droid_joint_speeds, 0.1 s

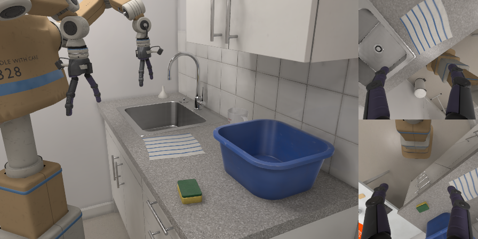R joints 117 -16 -92 88 -80 26 106, 282 38 297, 0 0 -100, 0 100 0, 126, tips 0 -74 146, 0 74 147. L joints -8 124 3 122 -64 23 -130, 282 474 288, 4 0 -100, 15 -99 0, 126, tips 0 75 146, 0 -74 147. Torso joints 688. Camera 892 -703 567, -34 88 -34, 93 36 -1

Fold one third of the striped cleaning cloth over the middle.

[-0.01, 0.00, -0.01, 0.00, 0.01, -0.01, 0.00, 0.00, 0.000, 0.000, 0.000, 0.000, 0.000, 0.000, 0.74, -0.26, -0.74, 0.01, -0.07, -0.13, 0.07, 0.00, 0.000, 0.000, 0.000, 0.000, 0.000, 0.000, 0.005]
